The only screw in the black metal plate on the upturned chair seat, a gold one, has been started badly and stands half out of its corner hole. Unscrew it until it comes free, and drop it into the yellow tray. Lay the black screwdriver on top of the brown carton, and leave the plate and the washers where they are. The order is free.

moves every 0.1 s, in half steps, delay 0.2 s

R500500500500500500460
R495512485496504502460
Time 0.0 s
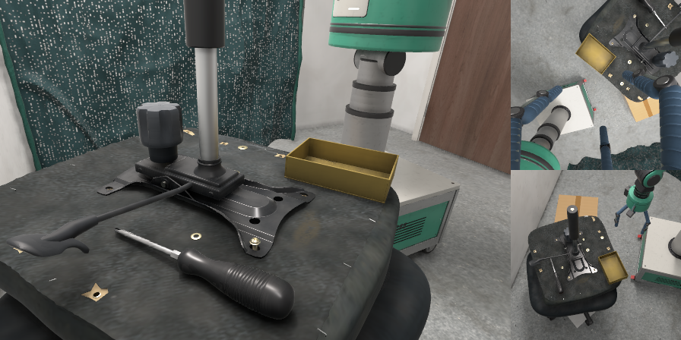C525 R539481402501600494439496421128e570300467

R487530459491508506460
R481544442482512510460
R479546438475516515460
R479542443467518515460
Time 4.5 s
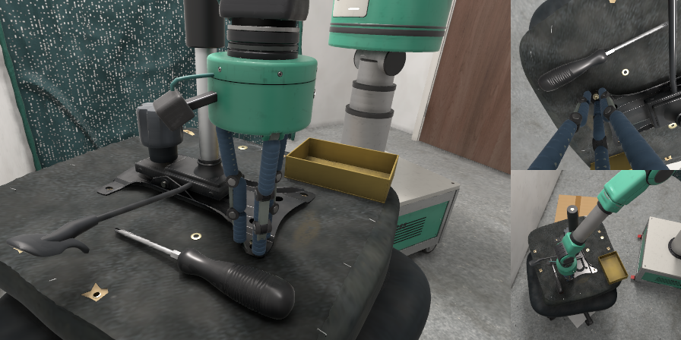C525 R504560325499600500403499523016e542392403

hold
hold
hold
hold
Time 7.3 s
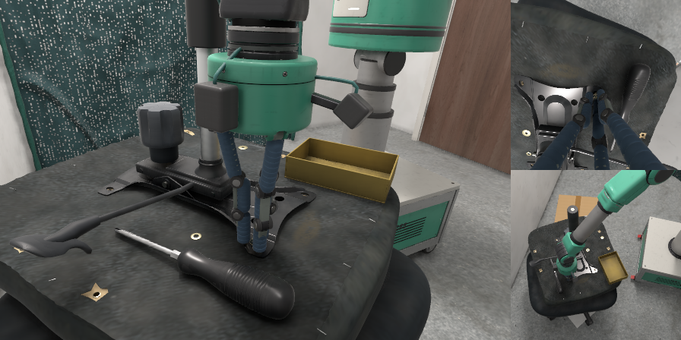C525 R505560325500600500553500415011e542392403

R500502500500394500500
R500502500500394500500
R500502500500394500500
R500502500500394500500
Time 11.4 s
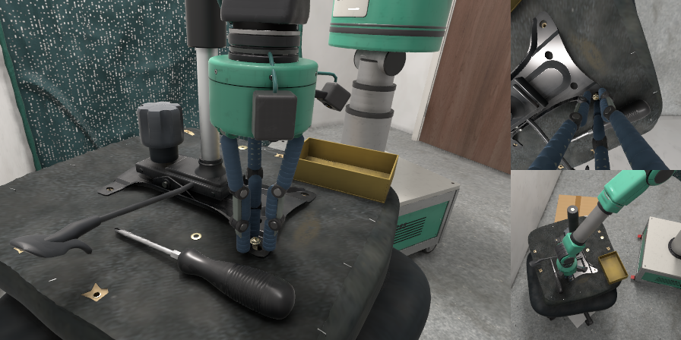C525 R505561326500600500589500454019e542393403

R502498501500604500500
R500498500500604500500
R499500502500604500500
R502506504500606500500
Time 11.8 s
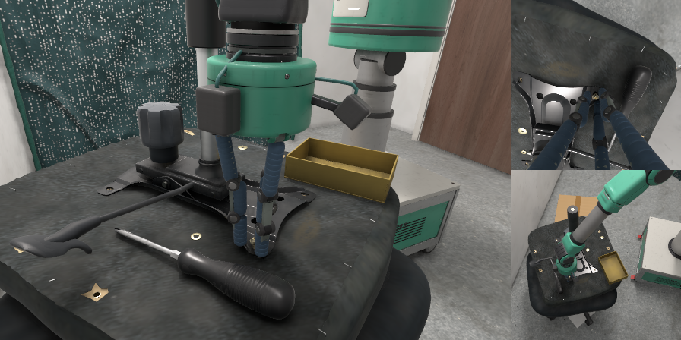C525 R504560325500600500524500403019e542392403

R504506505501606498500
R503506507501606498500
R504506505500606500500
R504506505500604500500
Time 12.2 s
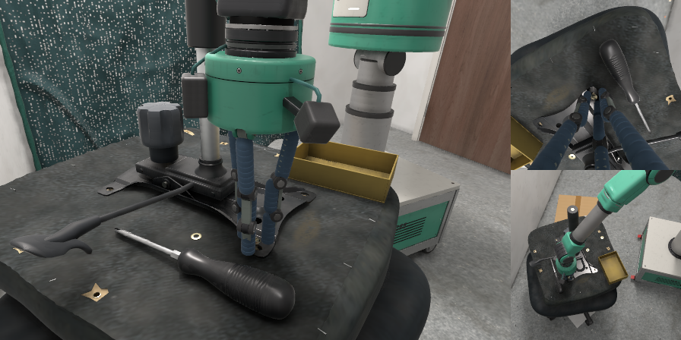C525 R504560325500600500451500413019e542392404

R503504502500604500500
R498498499500606500481
R500498500500606500500
R500500500500592500500
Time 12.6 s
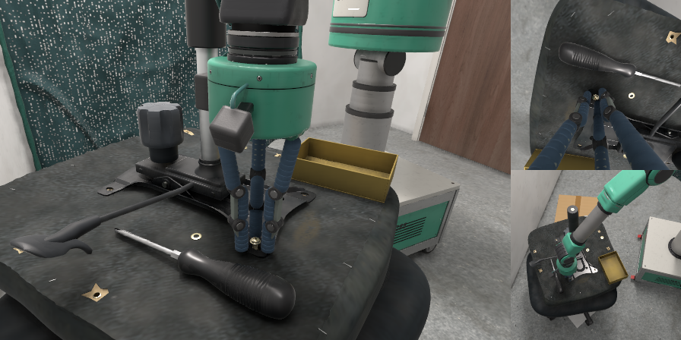C525 R504561326500600500404500470019e542393403

R500500500500554500500
hold
hold
hold
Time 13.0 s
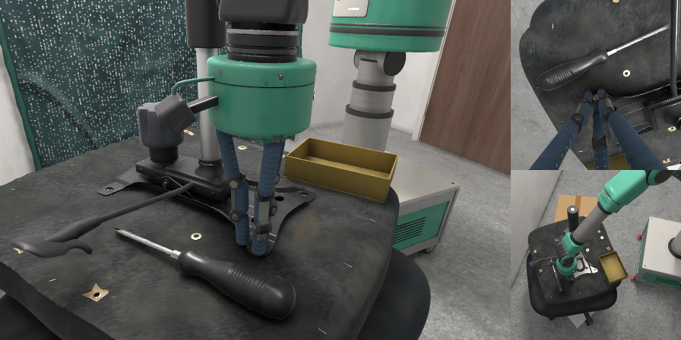C525 R505561326500600500402500522012e542393403

hold
hold
R500502500500460500500
R500502500500418500500
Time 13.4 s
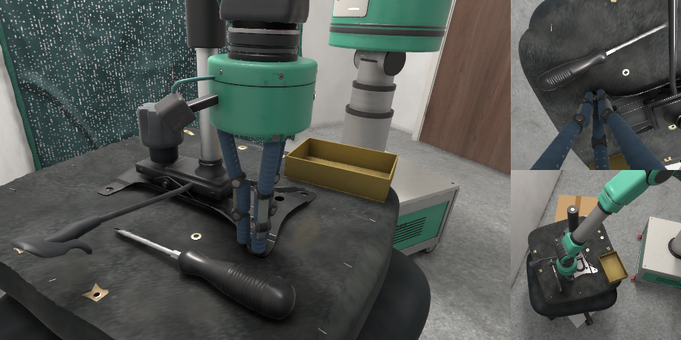C525 R504561326499600500402499521011e542393403

R500502500498396499500
R500502500499394497500
R500502500498394499500
R500502500500392500500
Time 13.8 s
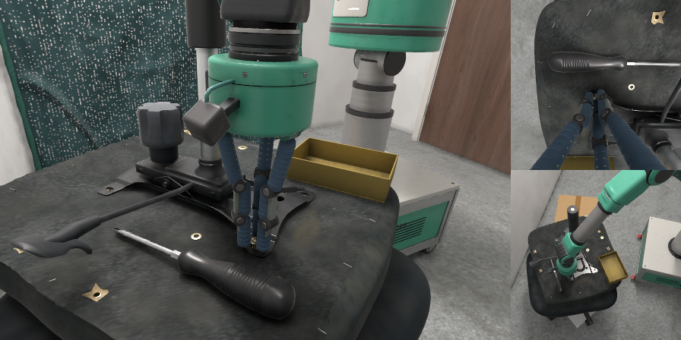C525 R505561326500600500409500459011e542393403

R500502500500392500500
R500502500500394500500
R500502500498394499500
R500502500501392498500
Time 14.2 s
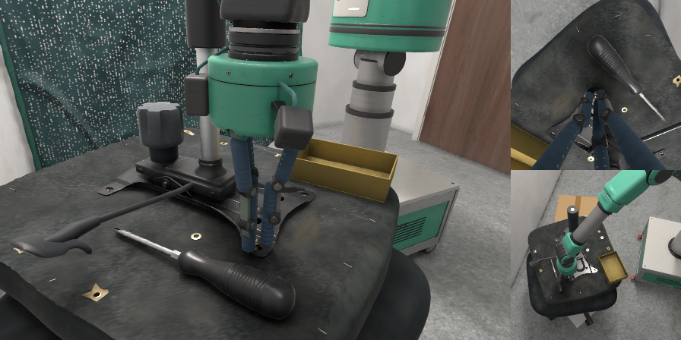C525 R505561326499600500462500407011e542392403

R498502499500390500500
R498502499500390500500
R500502500500394500500
R500502500499394502500
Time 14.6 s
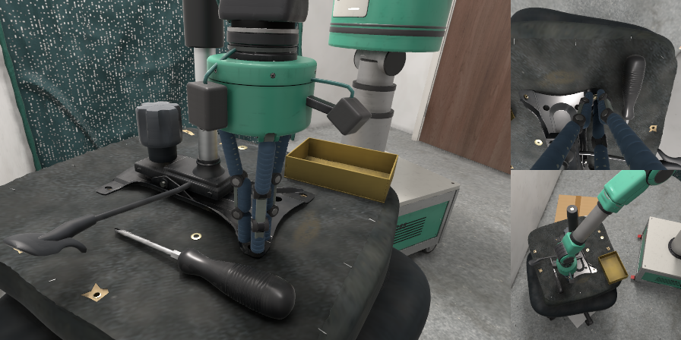C525 R505561326501600500537500407011e542393404

R500500500500394500500
R500500500500394500500
R500500500500394500500
R500500500498394499500
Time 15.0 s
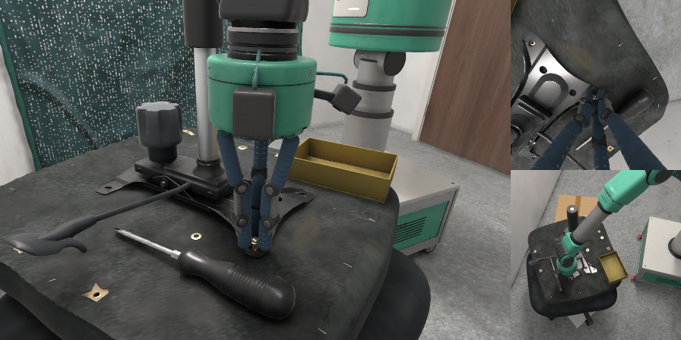C525 R505561326500600500591500458011e542393403

R498500499500394500500
R500500500500396500500
R500500500500396500500
R500500500500396500500
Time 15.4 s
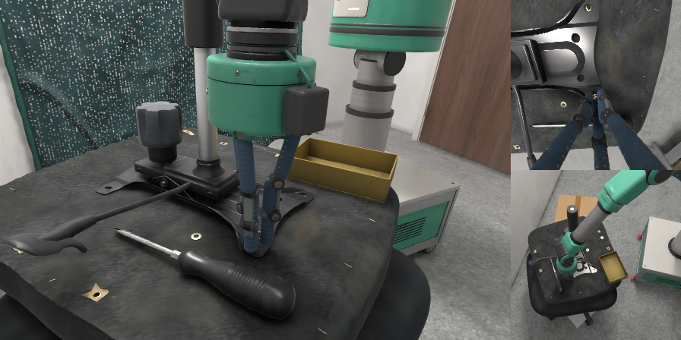C525 R505561326500600500595500532011e542393404

R500500500500396500500
R500500500500394500500
R500500500499394502500
R500500500499394502500
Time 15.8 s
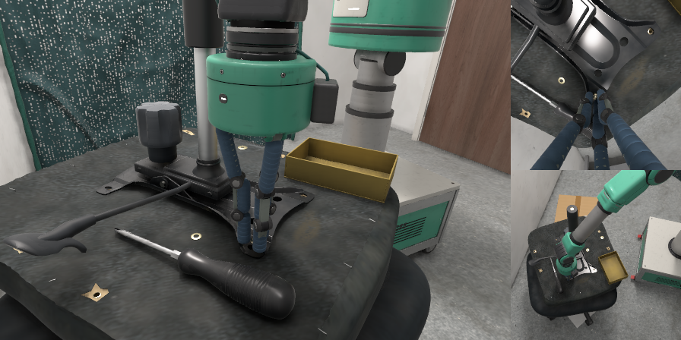C525 R505560326500600500547499588011e542393404

R500500500500394500500
R500500500500396500500
R500500500500396500514
R500500500500394500508
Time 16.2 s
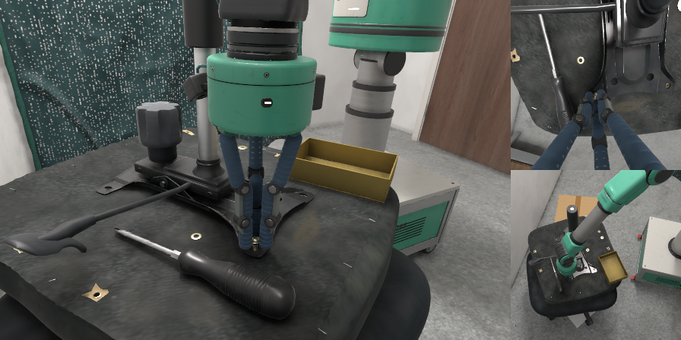C525 R505560326500600500473500596011e542392404

R500500500500408500500
R500500500498446499500
hold
R497500501500498500500
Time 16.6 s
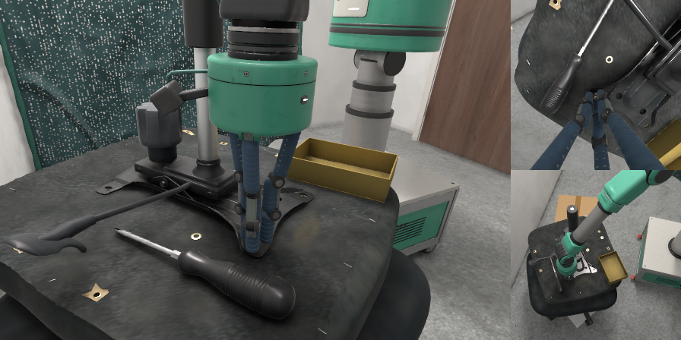C525 R505561326500600500423500564020e542393403

R498500499
hold
hold
R500498500499542502500
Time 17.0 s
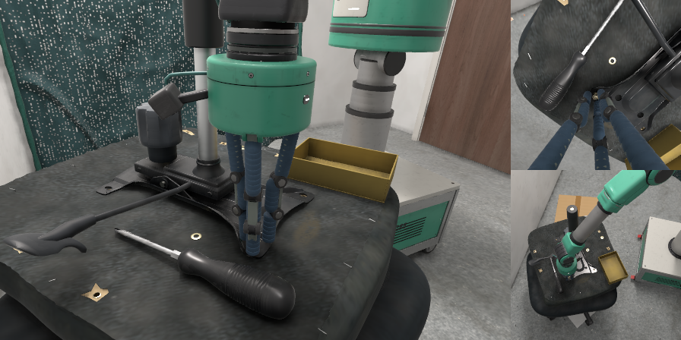C525 R505561326500600501422500563019e542393403

R500498500499584502500
R500500500500604500500
R500500500500604500500
R500500500500604500500
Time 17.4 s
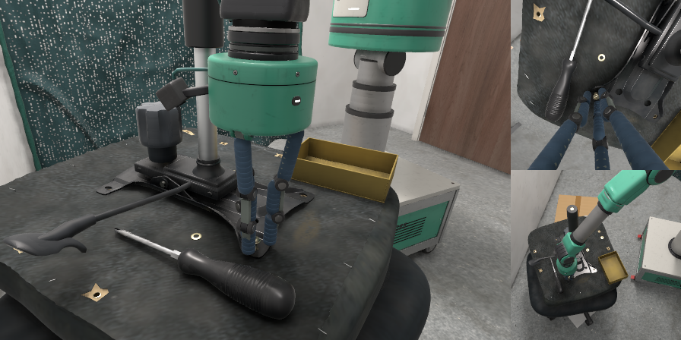C525 R505561325500600500460500592019e542393404

R500498500500606500500
R500500500500606500500
R500500500500606500500
R502500501500604500500
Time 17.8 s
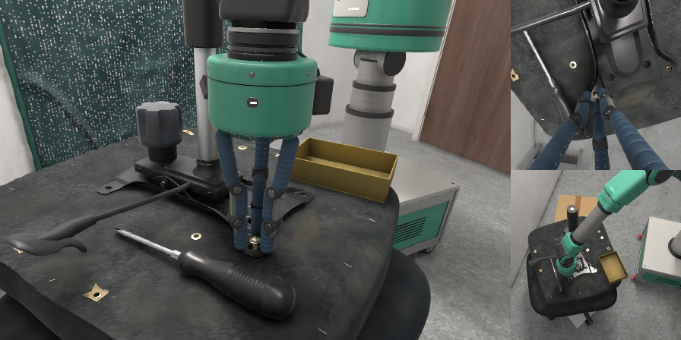C525 R504561325500600500534500594019e542393403

R499500502500604500500
R501500505500604500500
R500500504501606498500
R501500503501606498500
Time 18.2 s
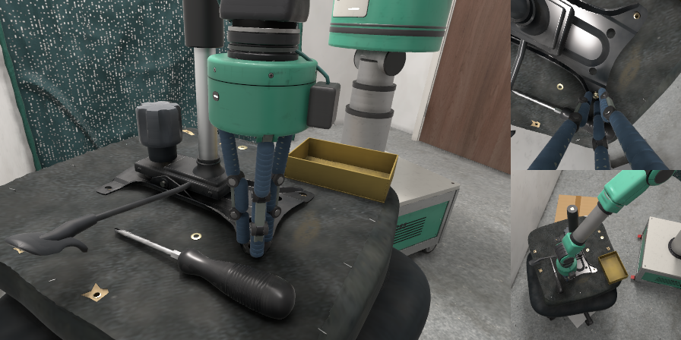C525 R504561325499600500589501546019e542393403

R501500505501606498500
R502500501500606500500
R500498500500606500500
R500500500500604500500
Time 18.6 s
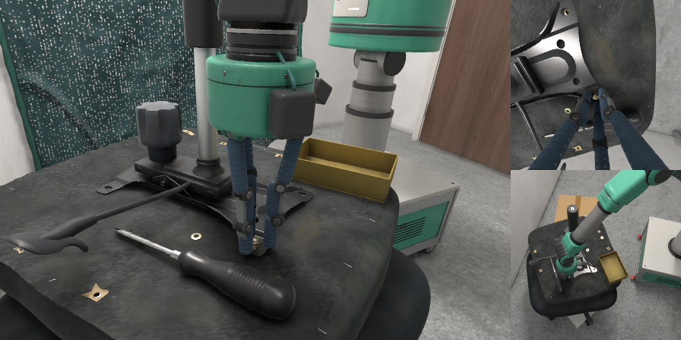C525 R505561326500600500596500472019e542393404

R500500500500604500500
R500500500500604500500
R500498500500606500500
R500498500500606500500
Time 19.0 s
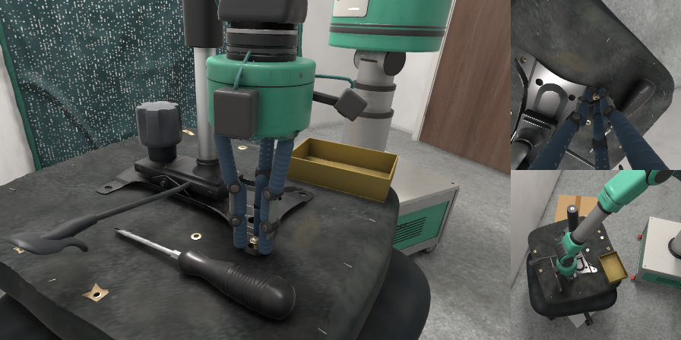C525 R505561326500600500551500414019e542393404

R501500503500606500500
R500500504500606500500
R499500502502604501500
R501500503502604501500
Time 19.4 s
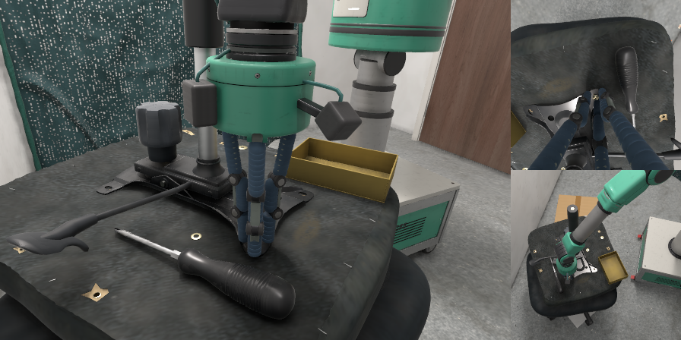C525 R504561325500600499477499403019e542393404

R501498498500606500500
R500498500500606500500
R500498500500606500500
R500500500500604500481
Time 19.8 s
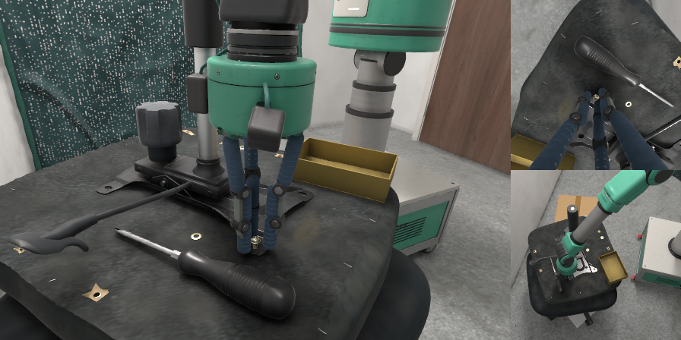C525 R504561325500600500416500445019e542393404

R500498500500604500500
R500500500500594500500
R500500500500556500500
hold
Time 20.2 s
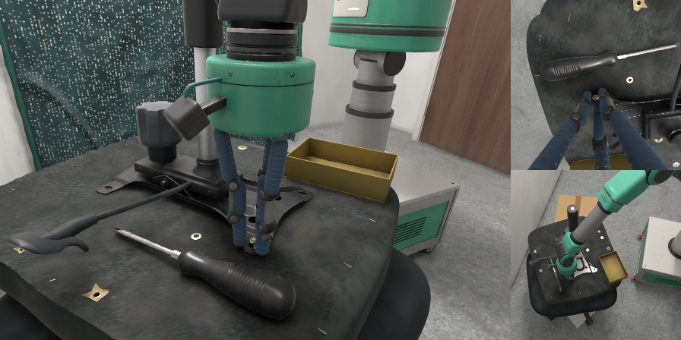C525 R505561326500600500401500514012e542393404

hold
hold
hold
R500500500500458500500
R500500500500416500500
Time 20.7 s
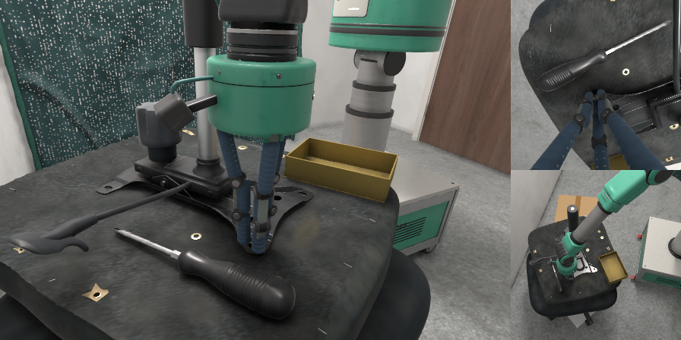C525 R505561326500600500403500523011e542393404

R500500500500396500500
R500500500500394500500
R500500500500394500500
R500500500500396500500
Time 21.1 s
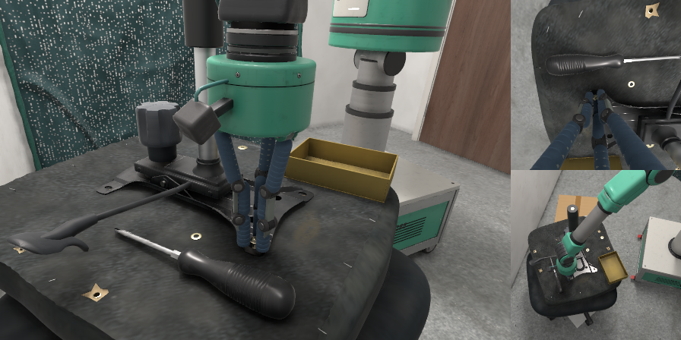C525 R505561326500600500406500466011e542393404

R500500500500396500500
R500500500500394500500
R500500500500394500500
R500500500500394500500
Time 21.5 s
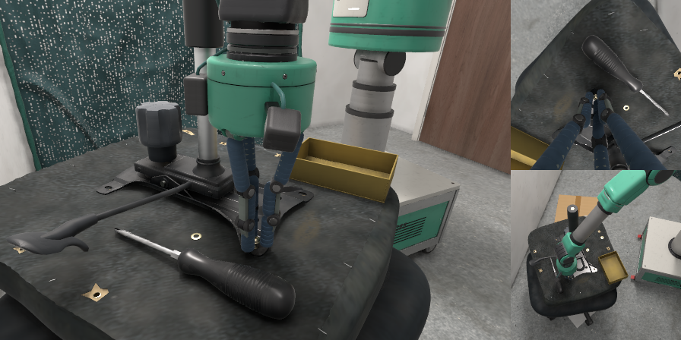C525 R505561325500600500455500411011e542393404

R500500500500396500500
R500500500498394499500
R500500500500394500500
R500500500500394500500
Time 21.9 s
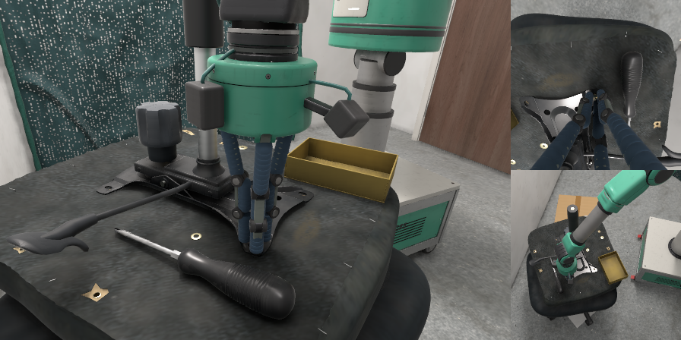C525 R505561325500600500528500404011e542393404

R500500500500396500500
R500500500498396499500
R500500500500394500500
R500500500500394500500
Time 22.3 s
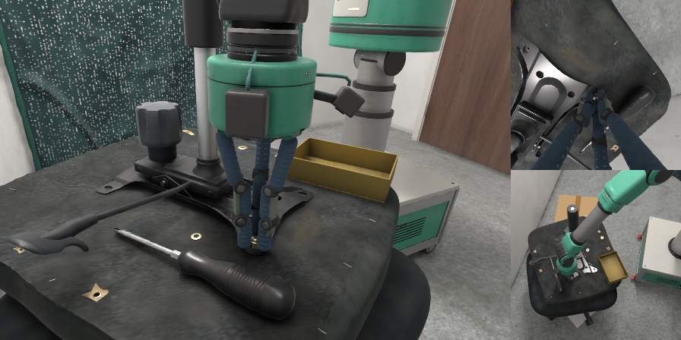C525 R505561326500600500587500450011e542393404

R500500500500394500500
R500500500500396500500
R500500500500396500500
R500500500500396500500
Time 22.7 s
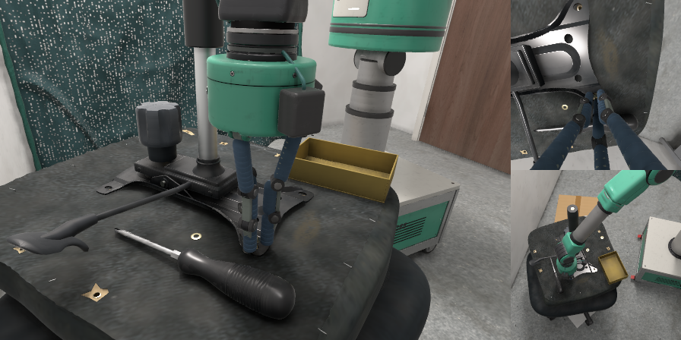C525 R505561326500600500597500524011e542393404

R500500500500394500500
R500500500500394500500
R500500500500394500500
R500500500500394500500
